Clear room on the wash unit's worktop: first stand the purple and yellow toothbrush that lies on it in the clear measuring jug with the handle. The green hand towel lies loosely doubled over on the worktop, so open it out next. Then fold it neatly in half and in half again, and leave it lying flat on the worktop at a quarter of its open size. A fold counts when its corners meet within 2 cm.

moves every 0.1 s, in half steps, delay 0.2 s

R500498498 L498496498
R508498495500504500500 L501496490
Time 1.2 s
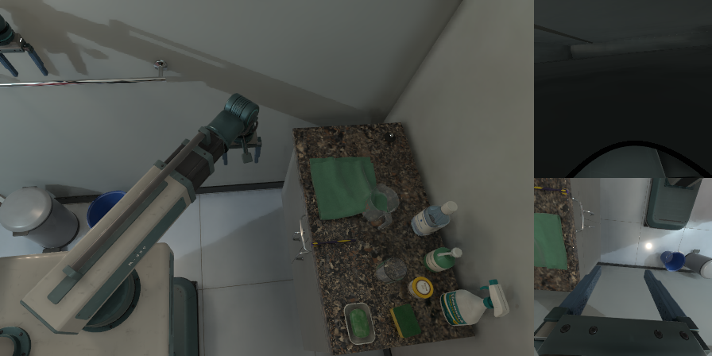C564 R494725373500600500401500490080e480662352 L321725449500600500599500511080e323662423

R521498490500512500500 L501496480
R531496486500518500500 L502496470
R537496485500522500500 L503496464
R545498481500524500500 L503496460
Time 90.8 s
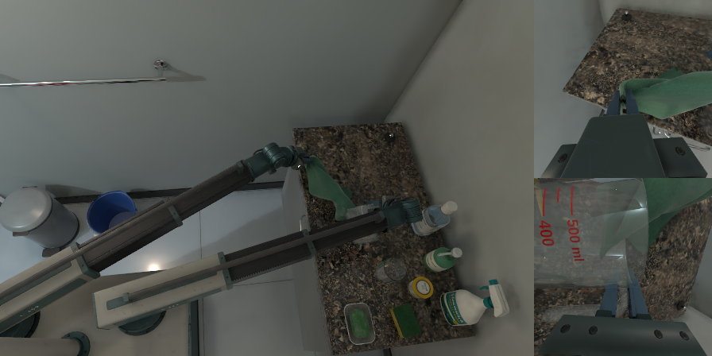C564 R613790365482590541493458590012e600733331 L559777406562569536550500414009e499733370

R489488487497492512500
R493490489497494508500
R498490494 L496496502502496502500
hold
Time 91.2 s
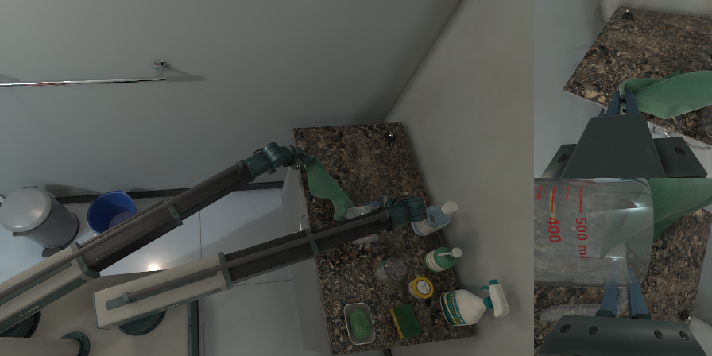C564 R610789363472589537493460591012e603733332 L559778406562570536550499414009e498733370

L496494502502498500500
hold
hold
hold
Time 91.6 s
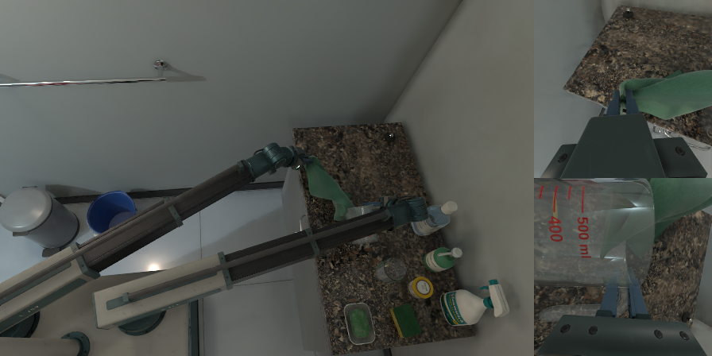C564 R610789363471589536493460592012e604733332 L559778406561570536551500414009e499733369

hold
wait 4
L496494506
L495492510502498498500
L495490512502496496500
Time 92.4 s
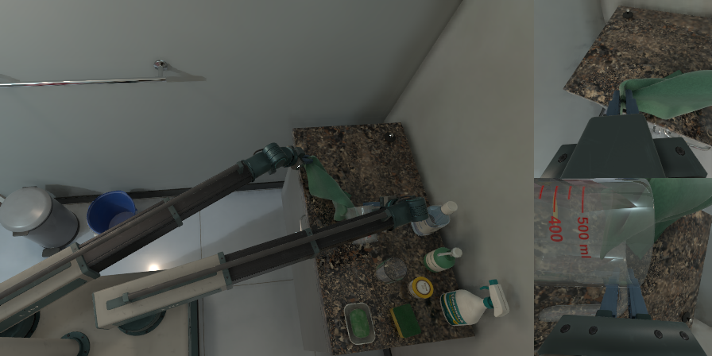C564 R610789363471589536493460592012e604733332 L559778406561570536551500414009e499733369

L493488514504496496500
L493488514504496496500
L493488516504496496500
L493490516
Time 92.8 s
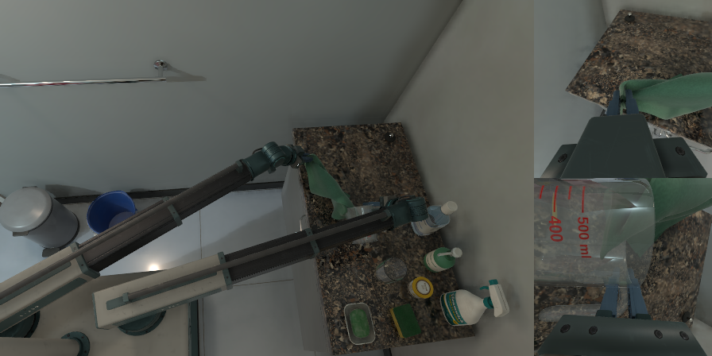C564 R610789363471589536493461592012e604733332 L558776408563568537551500414009e498733370

L493490514504496498500
hold
hold
hold
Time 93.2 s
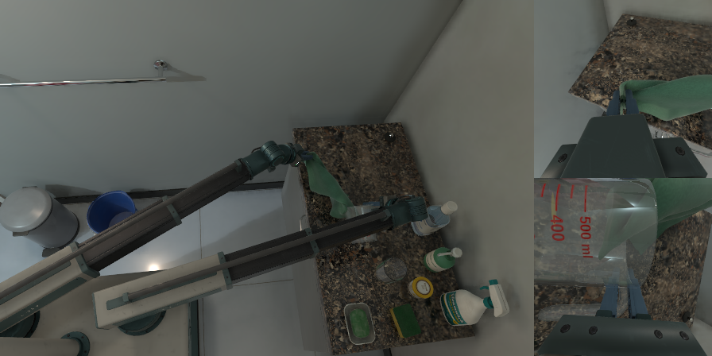C564 R610789363472589536494461592012e603733333 L558775409564567539552500415009e497733371

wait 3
L493492510502498498500
L493490514
L493490518504498498500
L493488520504496496500
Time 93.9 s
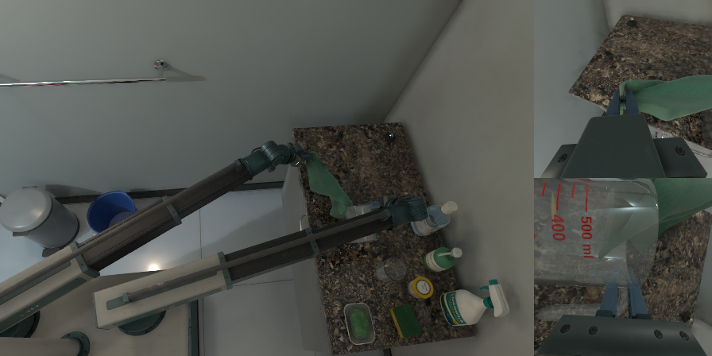C564 R610789363472589536494461592012e603733333 L558775410564566539552499415009e497733371

L491488519504496496500
L491488519
L491488517506496498500
L491488517506496498500
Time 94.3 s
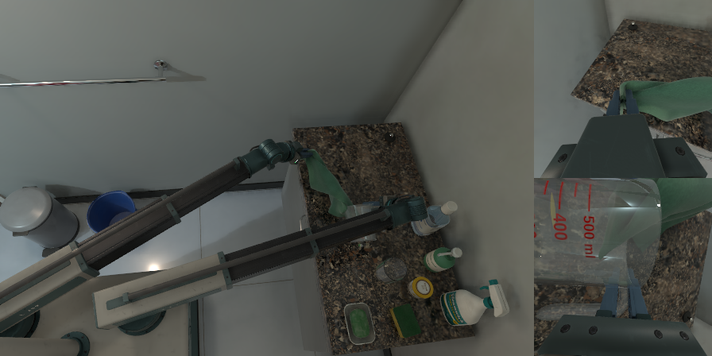C564 R610789364472589536494461592012e603733333 L558774412566564539552499415009e496733373

L491490513504496498500
hold
hold
hold
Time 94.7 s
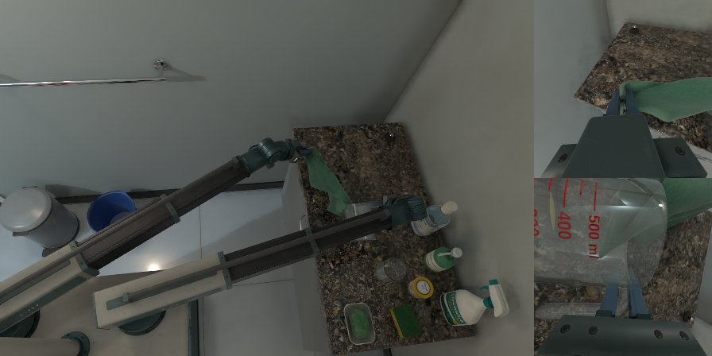C564 R610789364472589536494461592012e603733333 L558773413567563540552499415009e495733373

hold
R501490492
hold
hold
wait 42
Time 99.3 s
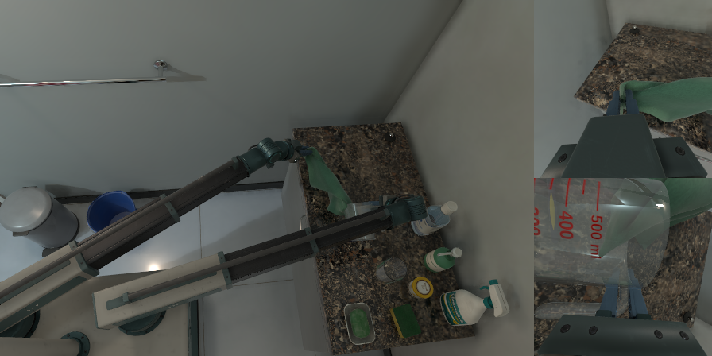C564 R610789364472589536494461592012e603733333 L558773413567562540552499415009e495733373

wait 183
R495488490506494502500
R489486489506494504500 L493496508
R487486487506494504500 L494496506502498502500
R485484489508492505500 L494498506
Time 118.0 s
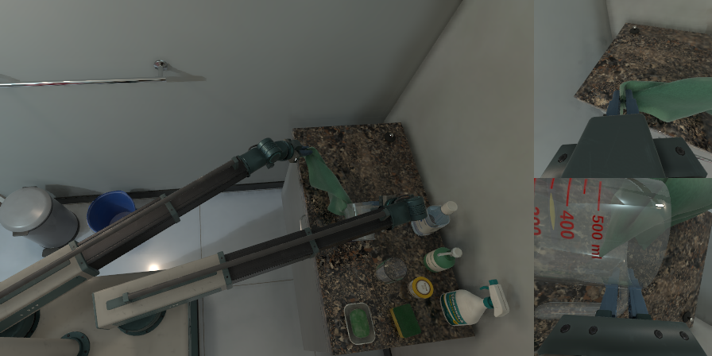C564 R610789364472589537494460592012e603733332 L558773413567562540552499415009e495733373

R481482489508492505500 L494496506
R479482486508494505500 L494496504502496502500
R479482484510494507500 L494498504
R479480484510494507500 L496498504
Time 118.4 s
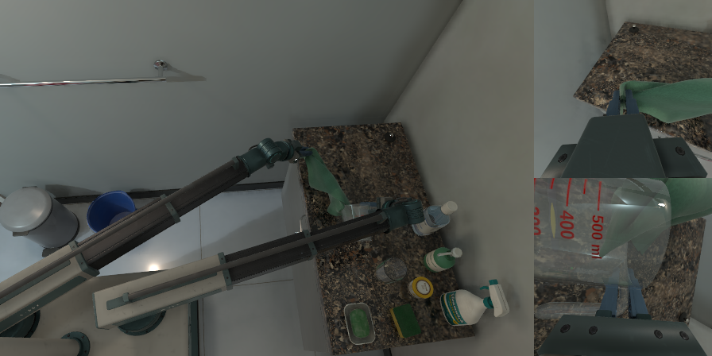C564 R606788363470587539495457590012e600733330 L558773413567563540552499414009e495733373

R477480486510494505500 L496496504502498502500
R473478488510494505500 L496496504
R473478486510494507500 L496496504500496502500
R473476486510492507500 L498498504
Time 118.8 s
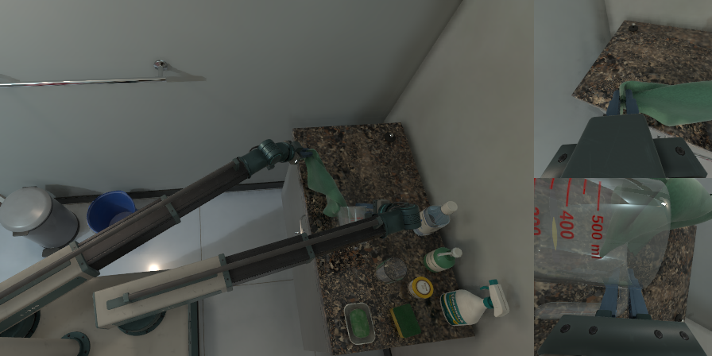C564 R601787362469584544496453588012e597733326 L558774412566564540552499414009e496733372

R473476488512492505500 L498498506502496504500
R471476488512494505500 L496498506
R471476486512494507500 L496496504502498502500
R471476486512492507500 L496496504502498502500
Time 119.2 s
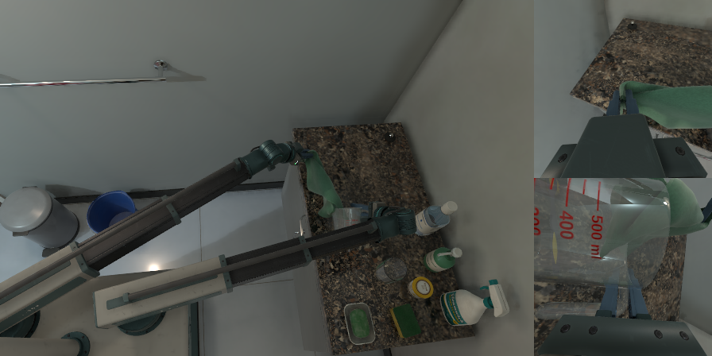C564 R596784360467581549497447585012e592733323 L559775411565565539552499415009e497733372

R471476486512492507500 L496498506502496502500
R471474484512492507500 L495498508502496502500
R471474484512492507500 L497498508502496502500
R471474484512492507500 L497496508502496502500
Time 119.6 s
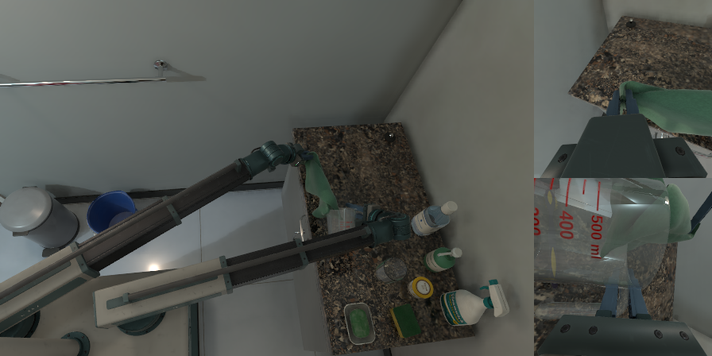C564 R590782360465577554499442582012e587733319 L559775409565566538552499414009e497733371

R471472482512490507500 L495496510
R473472482512490507500 L495496510502496504500
R473472482512490507500 L497498512
R473472482514488507500 L497496514
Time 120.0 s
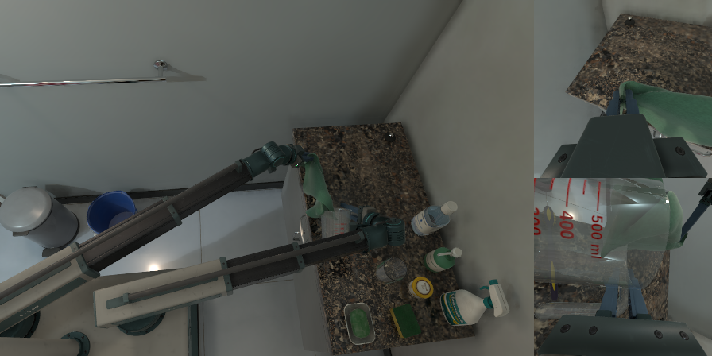C564 R585779358464573558501438578012e582733315 L559776408564567537552498414010e498733370

R475472482514488507500 L497496514
R473472480514486507500 L497496516
R476470478512486507500 L497496516504494502500
R478470478511486509500
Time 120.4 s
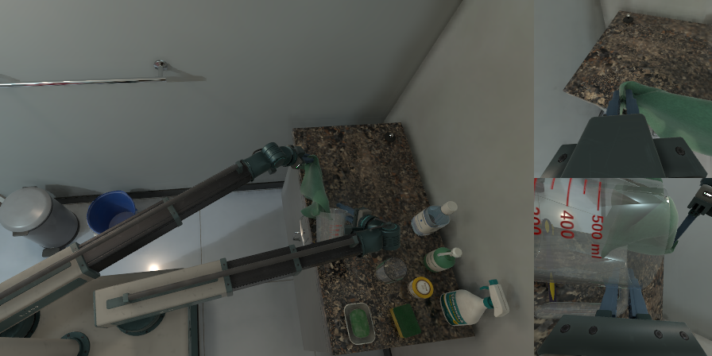C564 R580777358464570562503434575012e578733312 L559777407564568536551498414010e498733370

R481474485510488507500 L499496512504496502500
R483480489508490505500
hold
hold
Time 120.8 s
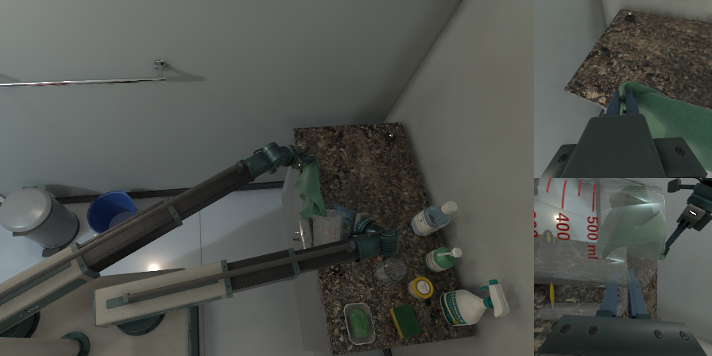C564 R576774356461565565503430571012e576733309 L559777407562569537552499415009e499733370

L502494502
hold
hold
hold
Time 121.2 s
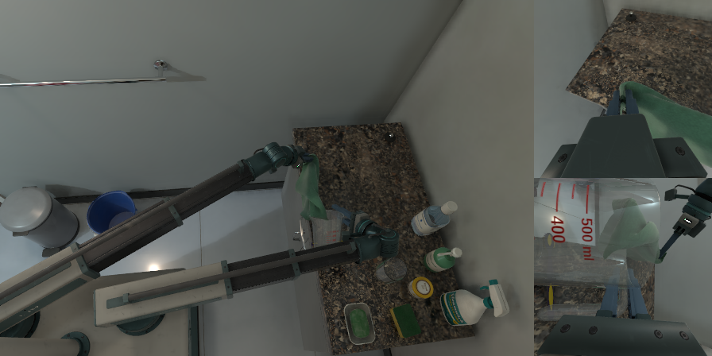C564 R575773355458563566502428570012e576733308 L559777408562569538553500415009e499733370

hold
hold
hold
hold
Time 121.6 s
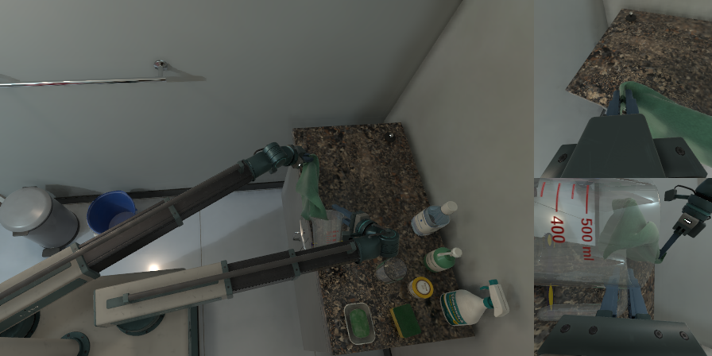C564 R575773355458563566502428570012e576733308 L559777408562569538553500415009e499733370

hold
hold
hold
hold
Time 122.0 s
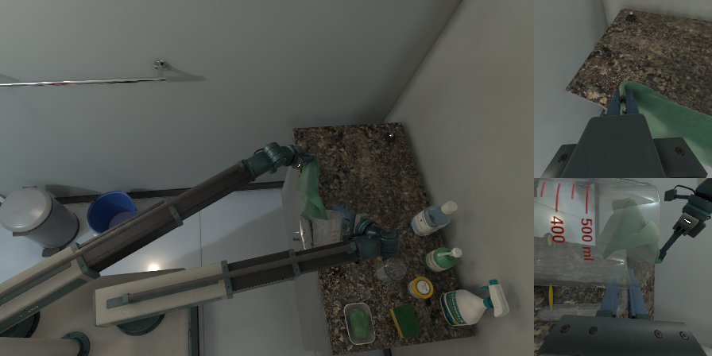C564 R575773355458563566502428570012e576733308 L559777408562569538553500415009e499733370

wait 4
R496494494
R497494492
R499492488
R501492488500500502500
R501494488
R499494486
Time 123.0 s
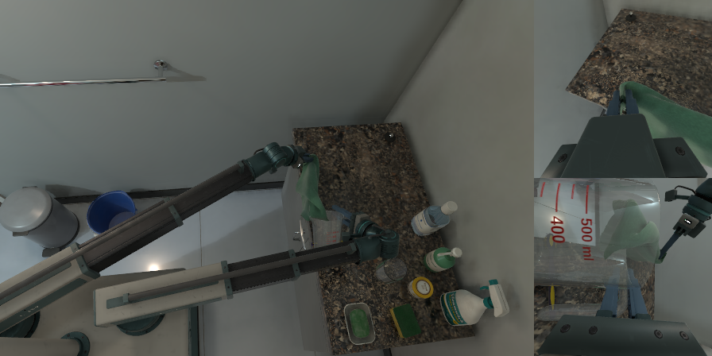C564 R575773354458563566502428570012e576733307 L559777408562569538553500415009e499733370

R501492486
R501492488500498500500
R501492488
R501494490500500500500
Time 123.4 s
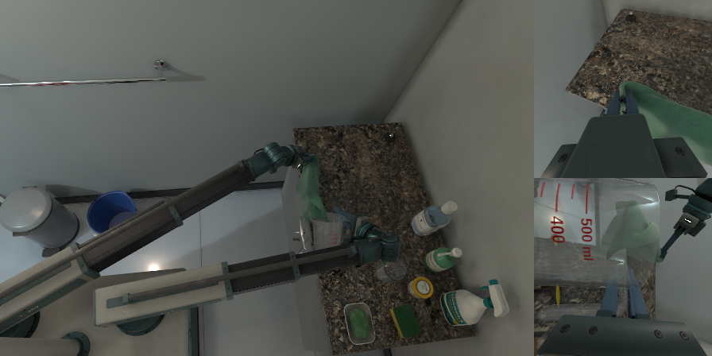C564 R576773352459563566503429570012e577733306 L559777408562569538553500415009e499733370

hold
hold
R496492496
R496492496500496502500
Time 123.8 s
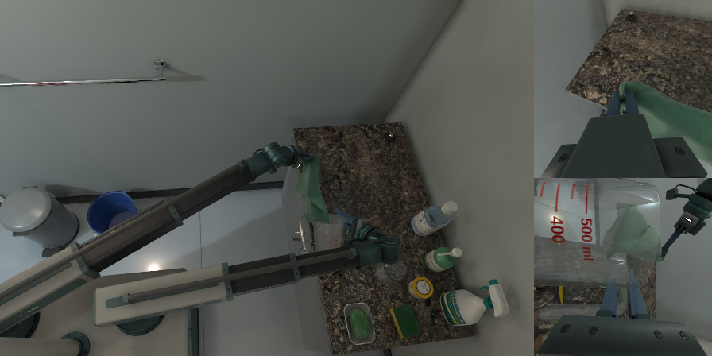C564 R577773351460563567503428570012e576733304 L559777408562569538553500415009e499733370

hold
hold
hold
hold
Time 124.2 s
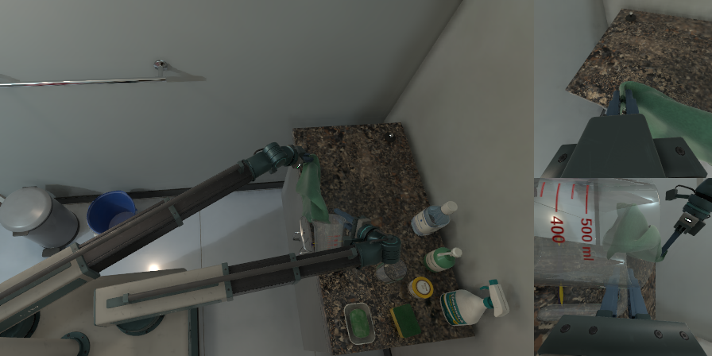C564 R577773351460563567503428570012e577733304 L559777408562569538553500415009e499733370

hold
R498494494
R499494492
R499492488500498502500
R499492486500500502500
R501494486
R501494488500498500500
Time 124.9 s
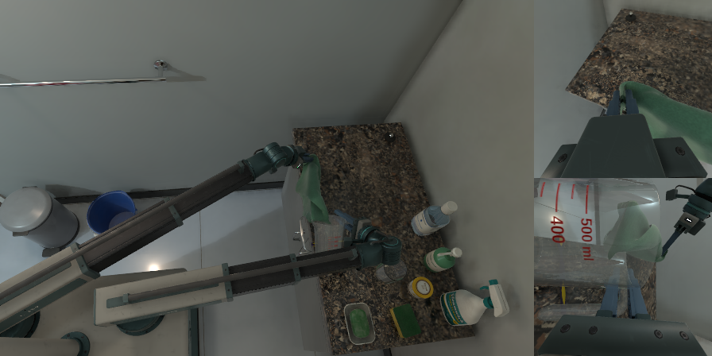C564 R577773350460563567504429570012e577733303 L559777408562569538553500415009e499733370

R501494488
R501492488
R501494490500500500500
R499494492
